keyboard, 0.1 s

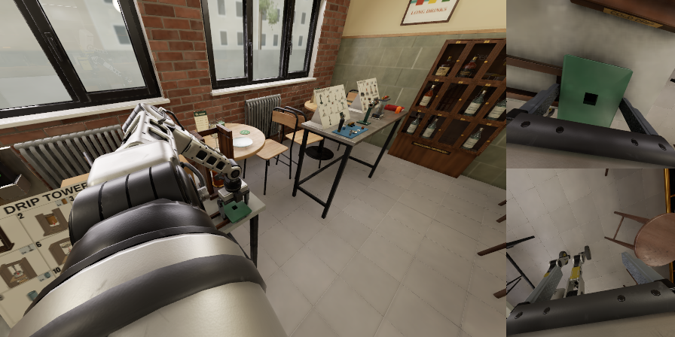R 397 263 -208, 0 100 0, 50 0 -87, 110. L -78 565 497, 0 100 0, 79 0 62, 110. Base. Head 60 35. Camera 588, 0 58 81, 100 0 0

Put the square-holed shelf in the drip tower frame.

-
